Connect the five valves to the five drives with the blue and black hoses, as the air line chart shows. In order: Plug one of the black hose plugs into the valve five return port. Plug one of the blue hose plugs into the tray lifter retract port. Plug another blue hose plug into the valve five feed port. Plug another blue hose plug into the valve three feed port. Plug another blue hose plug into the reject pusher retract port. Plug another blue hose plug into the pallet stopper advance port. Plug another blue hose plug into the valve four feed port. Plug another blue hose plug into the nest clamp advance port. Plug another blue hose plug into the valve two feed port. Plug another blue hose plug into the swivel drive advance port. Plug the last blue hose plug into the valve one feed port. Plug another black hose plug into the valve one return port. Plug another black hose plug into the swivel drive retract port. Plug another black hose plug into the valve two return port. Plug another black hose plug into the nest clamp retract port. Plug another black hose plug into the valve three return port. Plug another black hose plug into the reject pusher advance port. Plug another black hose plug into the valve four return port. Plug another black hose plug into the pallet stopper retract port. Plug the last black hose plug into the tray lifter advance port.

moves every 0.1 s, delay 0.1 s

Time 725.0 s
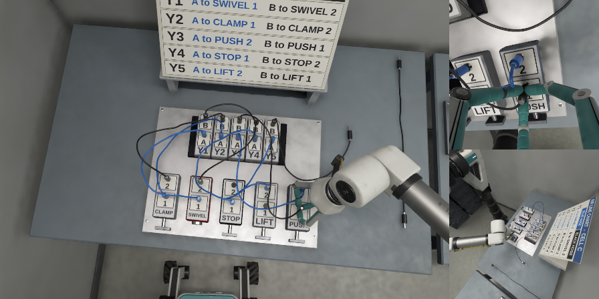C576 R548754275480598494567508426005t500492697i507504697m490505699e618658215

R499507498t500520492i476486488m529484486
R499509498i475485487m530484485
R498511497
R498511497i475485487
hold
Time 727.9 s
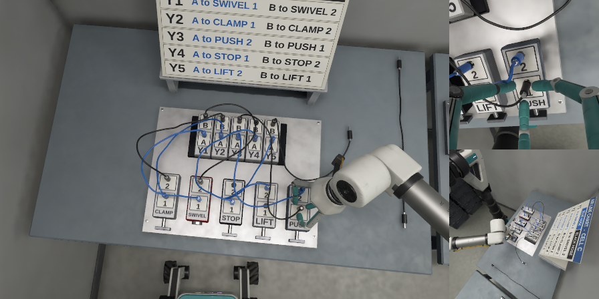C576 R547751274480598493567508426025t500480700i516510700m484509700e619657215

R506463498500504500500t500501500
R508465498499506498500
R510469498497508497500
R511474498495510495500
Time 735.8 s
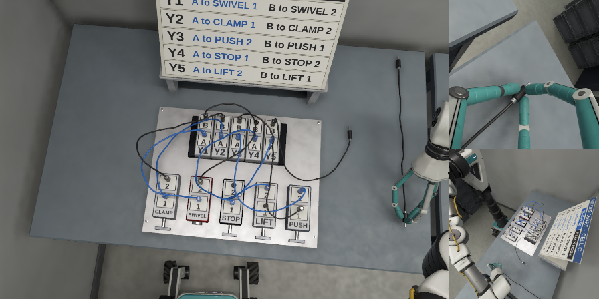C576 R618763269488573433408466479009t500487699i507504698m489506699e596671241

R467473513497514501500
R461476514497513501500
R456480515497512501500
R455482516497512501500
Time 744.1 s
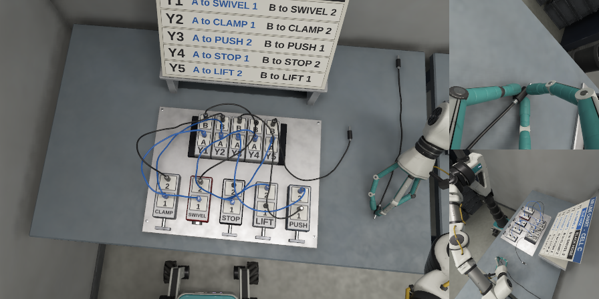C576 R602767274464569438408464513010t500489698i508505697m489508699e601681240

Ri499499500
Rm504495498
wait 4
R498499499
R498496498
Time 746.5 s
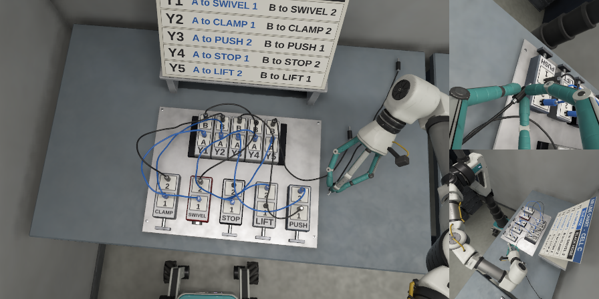C576 R567750288454567441411463527009t500488699i507504698m489507699e600675243

R470509504499502501500
R477507501
R486504500
hold
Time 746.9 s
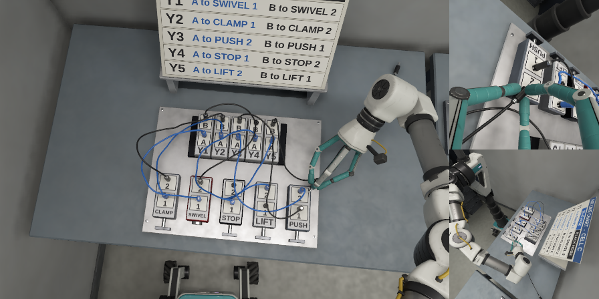C576 R557754290452565441412462529009t500488699i507504698m489507699e596678246

hold
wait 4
R501498500
hold
hold
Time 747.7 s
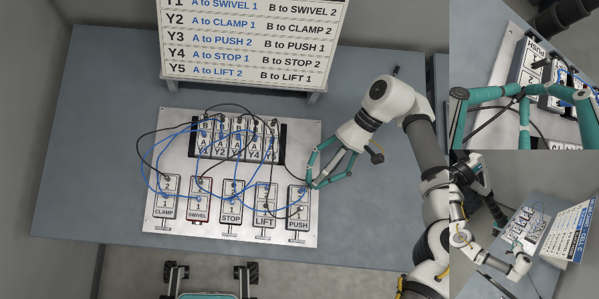C576 R556754290452565442412462529009t500488699i507504698m489507699e596679246

hold
R499500499
R498502498500501500500
R498505498
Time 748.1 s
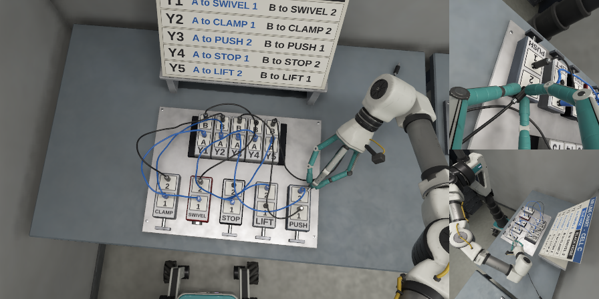C576 R556754290452566442412462529009t500488699i507504698m489507699e596679246

R498506498500502499500
R499506498
R499505498
R499503498t500503499m503497499
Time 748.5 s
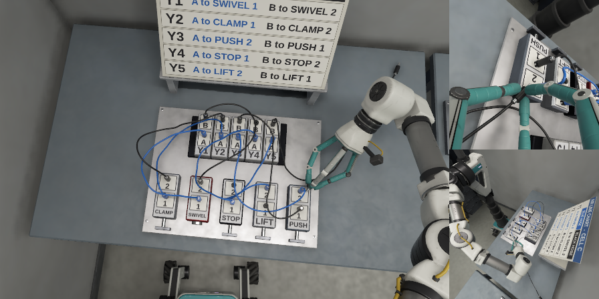C576 R556756290451566442413463531009t500488699i507504698m489507699e596680246

R499504499t500501500m501499500
R499505499t500499500i500499500m499500500
Rt500498500i501500500m498500500
Rt500497500m497500500
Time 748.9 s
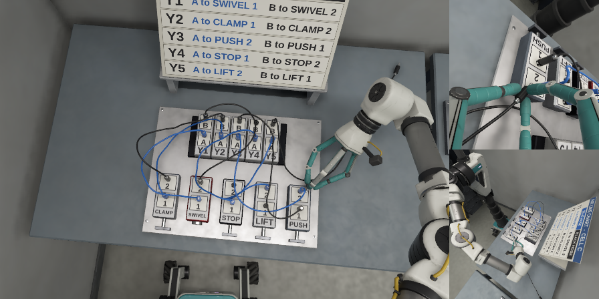C576 R556758290451566443413462531012t500488699i509506698m489508699e595681246

R499502498t500497500i500499500
hold
hold
Ri499498499
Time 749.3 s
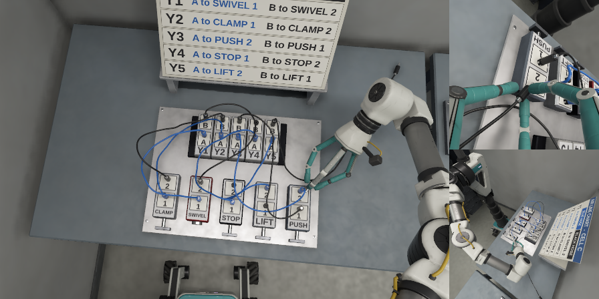C576 R556758290451566442413462531017t500484699i511507698m487508699e595681246

hold
Ri498497499
hold
Rt500504500i504501502m503498500
Rt500504499i499498500m505496498
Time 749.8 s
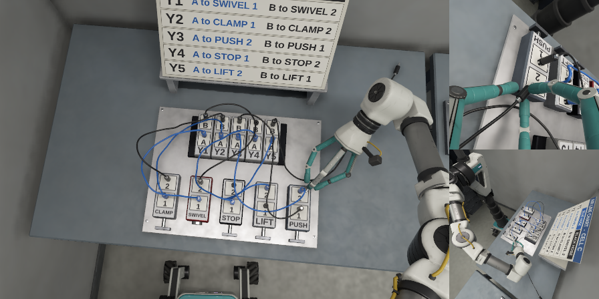C576 R556758290451566442413462531017t500484699i511507697m487508699e595681246

Rt500505498i494496499m508495497
Rt500505498i491495498m508495497
Ri491495498
Rt500505499i489494497m508495498
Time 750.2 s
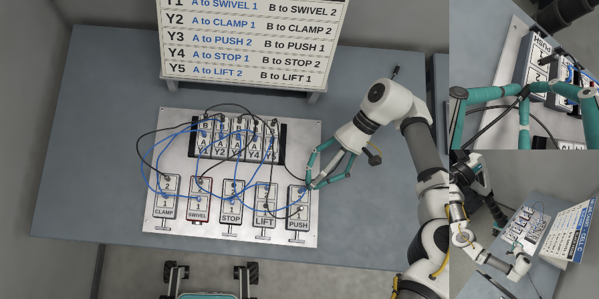C576 R556758290451566442413462531011t500489698i513507699m491505698e595681246

Rt500506499i488493496m509495497
R500499498t500507498i486492495m510494496
R500498498t500508497i485491494m512493495
R500497499t500508497i484490494m513492494
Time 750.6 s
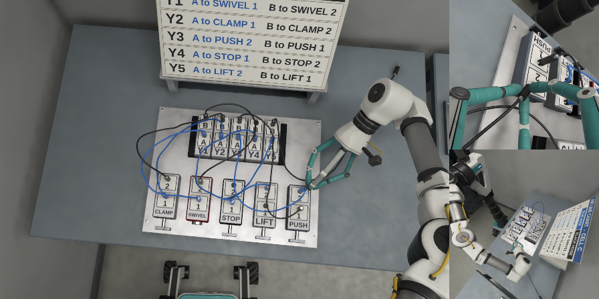C576 R556758290451566442413462531010t500490698i512507699m491505699e595681246

R499494499t500509497i482489493m514492494
R499490500t500510496i481489492m515492493
R498489499t500507498i487493495m511495496
hold
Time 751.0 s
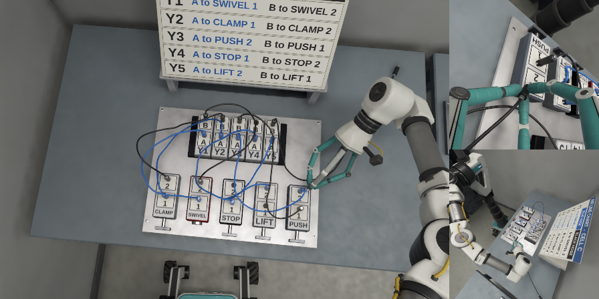C576 R556756290451566443413463531008t500490698i511506698m492504698e595680246

hold
R499498499
hold
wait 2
R502491499
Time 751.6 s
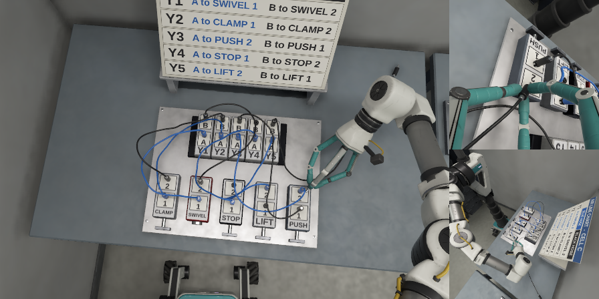C576 R556755290451566443413463531008t500490698i511506698m492504698e596680246

R506483498501499500500
R511474492503496501500
R514470485506493501500
R514469476509490501500
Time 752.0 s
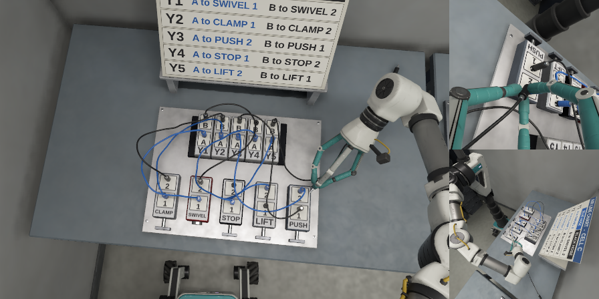C576 R559750289452567443412462528008t500490698i511506698m492504698e598677245

R512470470511487501500
R509473465512486501500
R505476462512485502500
R501481458513485502500
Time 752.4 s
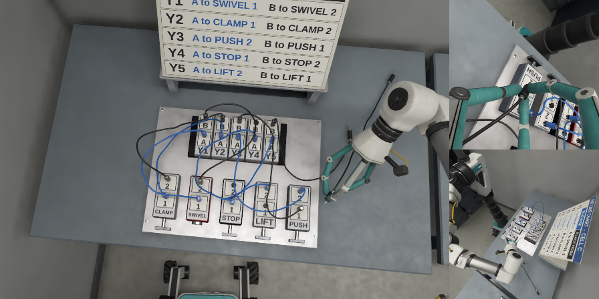C576 R564741280460574445410458510008t500490698i511506698m492504698e608670235

R496485454513485502500
R493488452512485502500
R490489452512485502500t500508497i487492494m512494495
R489490458512485502500t500509496i485491493m514493494
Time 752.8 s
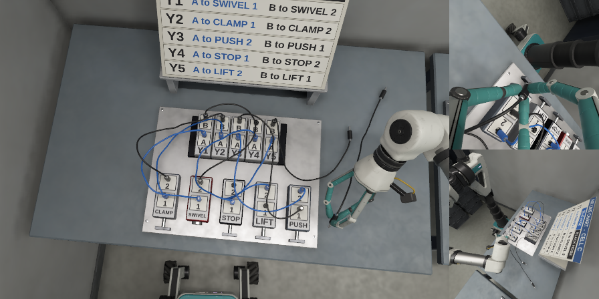C576 R564737265468581451411456487008t500490698i511506698m492504698e618665220

R488490467512485502500t500507498i488493495m511495496
R484490487512485502500
R480489508512485502500
R477489526513484501500t500507497e493495521
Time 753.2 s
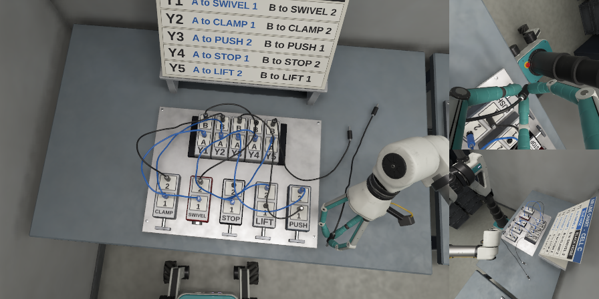C576 R560734256474587458416458465008t500490698i510506698m492504698e623662209

R476488535513485501500
R476487538513485501500
R477486539513485502500
R476487540513485502500
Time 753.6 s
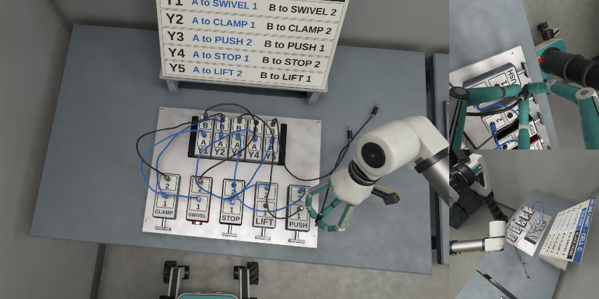C576 R553731269479592468425464445008t500490698i510506698m492504698e619661218

R475489541513485502500
R476491541513485502500
R477492540514485502500
R479495538514485501500
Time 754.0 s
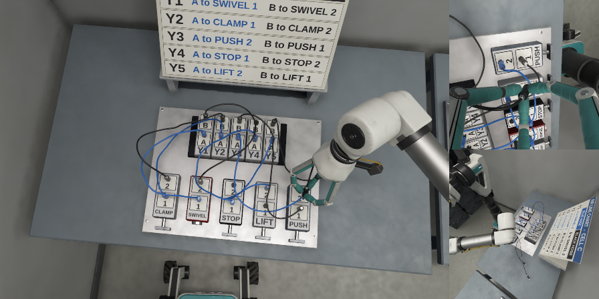C576 R545728284482596478438471427008t500490698i510506698m492504698e614660229

R480496538514485501500
R481497540514485501500e486497519
R482497541514486502500
R482497541514486502500
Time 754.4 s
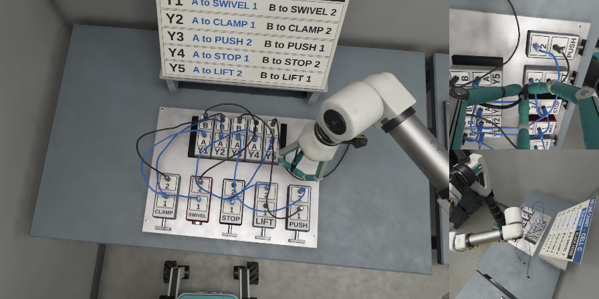C576 R538727298483598490452483414008t500490698i510506698m492504698e608659236

R482497540514485502500
R482497539513485501500
R482497540513486501500
R482498540512487501500t500508497m512494495
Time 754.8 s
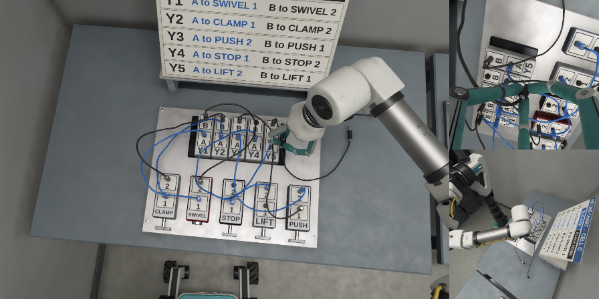C576 R532727313482598502469496405008t500490698i510506698m492504698e603659243

R482500541511488501500
R484503541510489501500
R485507539509491501500
R489517530507493501500
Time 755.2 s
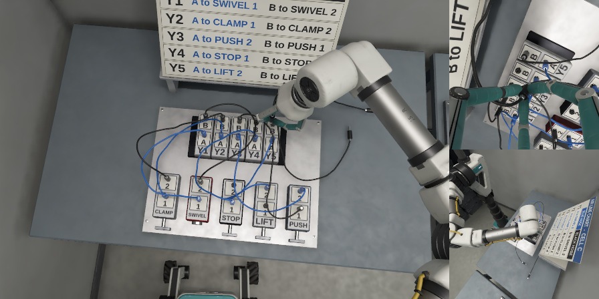C576 R526727328479597511483507402007t500490697i510506698m492504698e597660249

R492527520505496501500
R495534509
R495535503e497514500
R497530499
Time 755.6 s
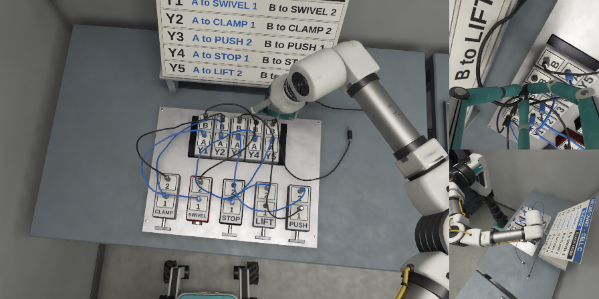C576 R524736335477596514487511401007t500490697i510506698m492504698e592664252

R497522498
R498513498
R498505499501500500500
hold
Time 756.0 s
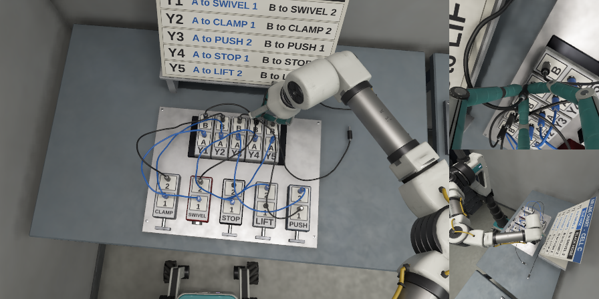C576 R523744335477596515487512402007t500490697i510506698m492504698e592667252

hold
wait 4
R499500500
hold
hold
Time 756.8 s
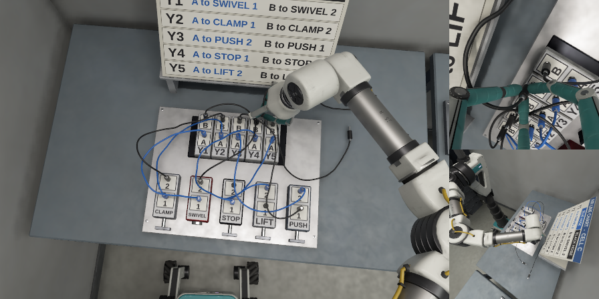C576 R523744336477596515487513402007t500490697i510506698m492504698e592668252

hold
R496500495
R492502491
R490504488500500499500
R490505488
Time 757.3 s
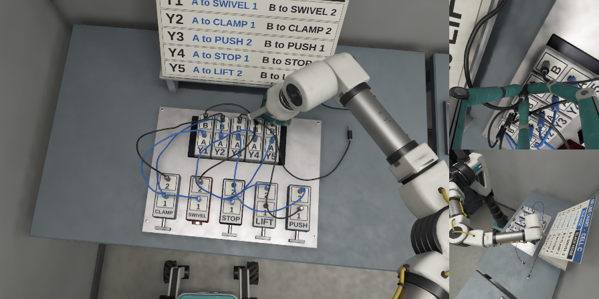C576 R522745335477596515487513402007t500490697i510506698m492504698e592668252

R492503492
hold
hold
hold
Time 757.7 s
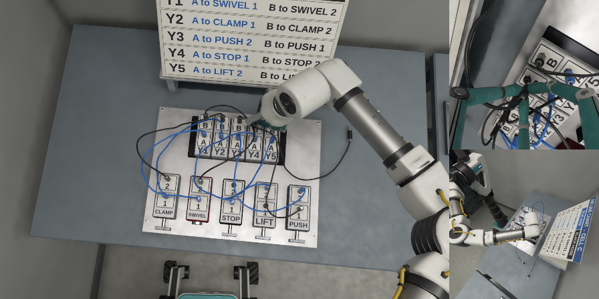C576 R520746332478596515487513402007t500490697i510506698m492504698e592668252

hold
R499499499
R500500500
R500501501
R500502502
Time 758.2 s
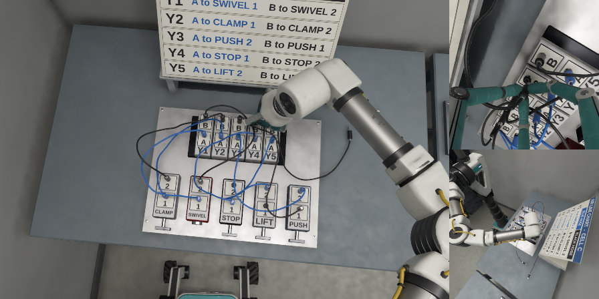C576 R520747332478596515487513402007t500490697i510506698m492504698e592668252

hold
hold
hold
R499501500
R499502501
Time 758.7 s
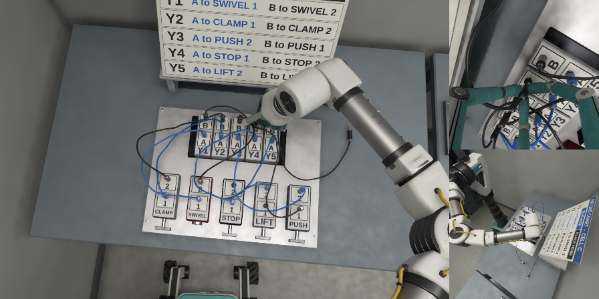C576 R520747333478596515487513402007t500490697i510506698m492504698e592669252

R498503501
R497502501
R497502500
R497502499
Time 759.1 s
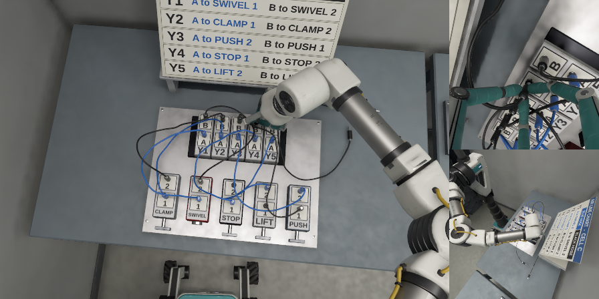C576 R520748333478596515487512402007t500490697i510506698m492504698e591669253

hold
R498501499
R499500499
R499500498
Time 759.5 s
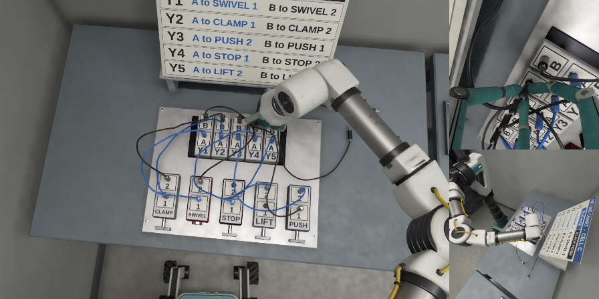C576 R520749333478596515487513402007t500490697i510506698m492504698e591670253

R500500498
hold
hold
R499501499
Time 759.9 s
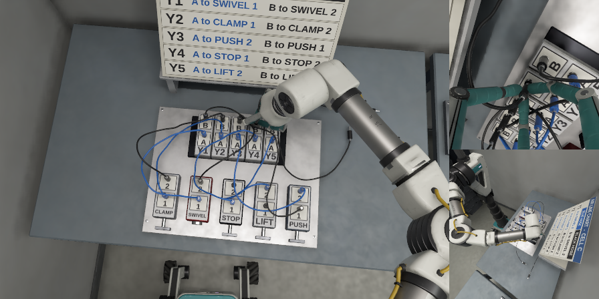C576 R520749333478596515487513402007t500490697i510506698m492504698e591670252

hold
R499501500i487492495m512494495
Rt500510497i485491494m514492494
Rt500512496i483490493m516491493
Ri482489493m517491493
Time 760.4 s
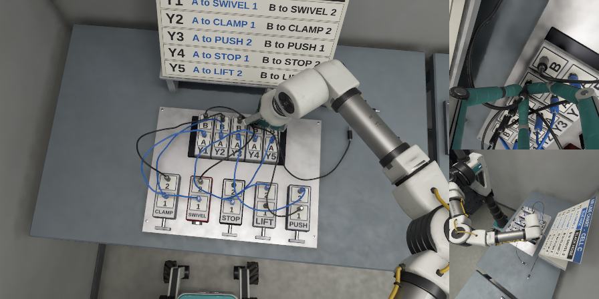C576 R520750333478596515487513402007t500490697i510506698m492503698e591670253

hold
Rt500512496
hold
R498501499t500515494i479488490m520490491
R499503498m521489491
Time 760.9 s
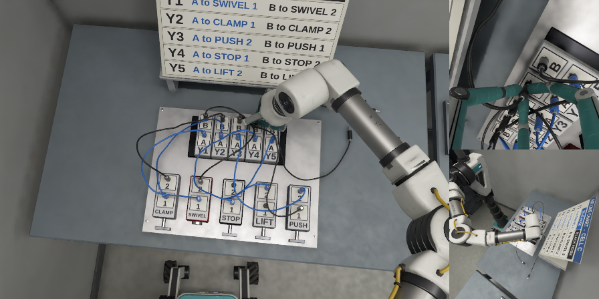C576 R520750333478596515487513402007t500490697i510506698m492503698e591670253

Ri478487490
hold
R499502499
hold
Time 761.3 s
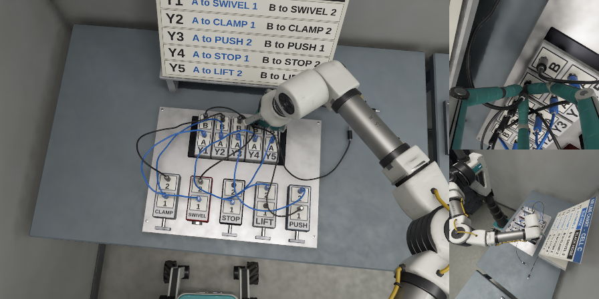C576 R520750333478596515487513402006t500491697i510506698m492503698e591670252

hold
R499503499t500516494i477487489m522489490
R499505499
R498506499i477486489
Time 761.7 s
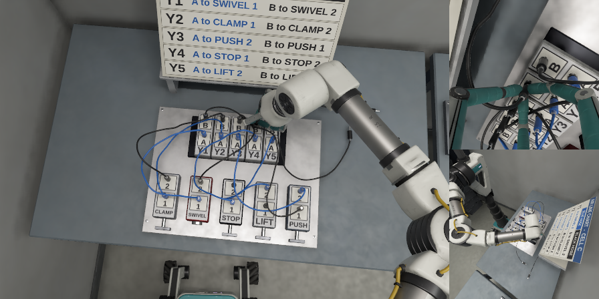C576 R520750333478596515487513402006t500491697i510506698m492503697e591670252

R498505499
hold
R499504499
hold
